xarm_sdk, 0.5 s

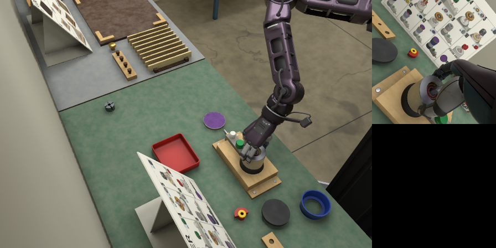R 446 -190 100, -1 0 -100, 99 16 -1, 55, tips 14 6 105, 20 73 105, 5 74 105, -8 34 51, -18 33 46. Base. Camera 873 152 861, -31 -54 -78, -87 50 0
arm.set_servo_cartesian([446.0, -189.6, 99.7, -179.2, 0.0, 99.2])
arm.set_gripper_position(582)
arm.move_thumb(14.3, 5.7, 104.8)
arm.move_index(19.6, 73.3, 105.5)
arm.move_middle(4.9, 73.7, 104.8)
arm.move_ring(-7.9, 34.1, 51.3)
arm.move_little(-17.8, 33.3, 46.4)
base.move(0.0, 0.0, 0.0)

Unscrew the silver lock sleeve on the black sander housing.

arm.set_servo_cartesian([445.9, -191.6, 100.3, -179.7, 0.0, 139.1])
arm.set_gripper_position(434)
arm.move_thumb(10.7, 9.3, 104.6)
arm.move_index(19.9, 72.3, 105.4)
arm.move_middle(5.8, 69.1, 104.8)
arm.move_ring(-8.9, 35.1, 48.0)
arm.move_little(-17.9, 34.6, 43.2)
base.move(0.0, -0.2, 0.0)
